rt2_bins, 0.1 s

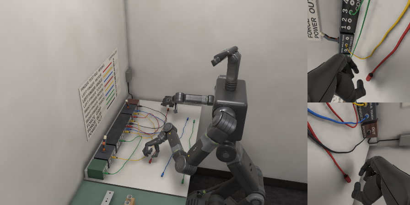R 426 -517 37, 1 -64 -77, 100 0 2, 8, tips 18 30 106, 18 64 108, 6 43 74, -10 40 66, -21 39 59. L 428 108 38, 2 65 -76, -100 0 -2, 8, tips 18 -30 107, 18 -64 108, 6 -43 74, -10 -40 66, -22 -39 59. Base. Camera 80 1436 1296, 20 -83 -53, -97 -22 -1

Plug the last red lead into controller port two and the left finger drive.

0 128 128 120 128 128 131 233 128 128 128 128 128 128 128 128 128 128 128 128 128 128 128 127 128 120 128 128 128 233 128 128 128 128 128 128 128 128 128 128 128 128 128 128 128 128 128 128
